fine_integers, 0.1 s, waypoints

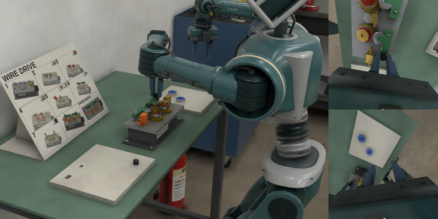R 386 -332 186, 0 0 -100, -77 -64 0, 45. L 473 -102 99, 1 0 -100, 100 0 1, 17. Base. Camera -234 1415 791, 37 -83 -41, -91 -42 3
38648,-33165,18650,-28409,13333,35,4451,47336,-10221,9857,22200,22163,102,1712,0,0,0

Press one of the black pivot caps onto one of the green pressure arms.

38672,-33180,18651,-28486,13373,-41,4451,47338,-10221,9157,22288,22019,70,37,10,17,3
